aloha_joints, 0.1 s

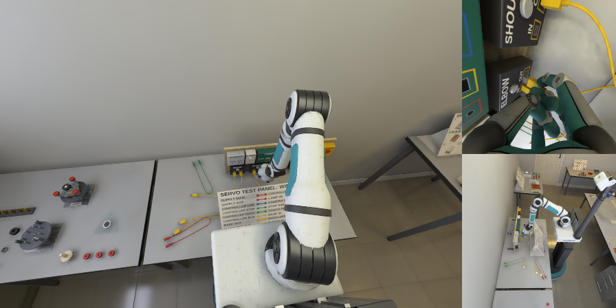R joints 16 60 117 -22 -23 -135, 540 -96 891, 43 3 -90, -71 63 -31, 21, tips 0 32 88, 11 -7 144, -2 -9 125, -11 9 145, 18 5 103. Torso joints 911. Base. Camera 17 174 1849, 59 -9 -80, -14 -99 0
[0.272, 1.046, 2.044, -0.380, -0.396, -2.351, 0.13, 0.000, 0.032, 0.088, 0.011, -0.007, 0.144, -0.002, -0.009, 0.125, -0.011, 0.009, 0.145, 0.018, 0.005, 0.103, 0.911, 0.000, 0.000, 0.000]

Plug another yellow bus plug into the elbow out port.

[0.276, 1.082, 2.022, -0.385, -0.414, -2.352, 0.13, 0.000, 0.029, 0.100, -0.006, 0.002, 0.132, -0.012, -0.017, 0.107, 0.003, -0.004, 0.133, 0.020, 0.006, 0.094, 0.911, 0.000, 0.000, 0.000]
